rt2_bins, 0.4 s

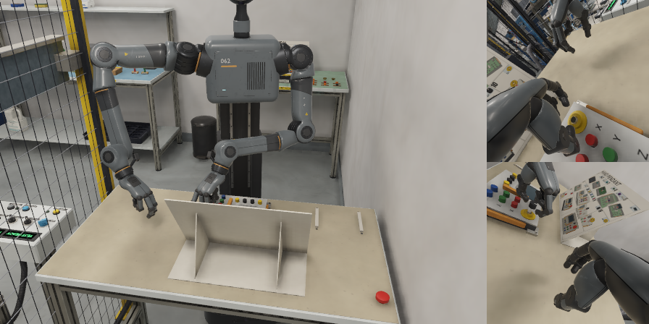R 411 -380 84, 0 0 -100, 66 75 0, 51, tips 16 13 124, 27 81 125, 6 81 125, -13 40 66. L 373 -159 63, -1 1 -100, -71 71 1, 21, tips 17 -20 107, 26 -72 109, 6 -44 74, -13 -40 66. Camera 1590 -121 863, -89 7 -45, 8 100 0

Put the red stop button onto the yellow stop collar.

0 128 128 128 128 128 128 119 128 128 128 128 128 128 128 128 128 128 128 128 128 130 136 128 128 128 189 128 129 128 128 128 128 128 128 128 128 128 128
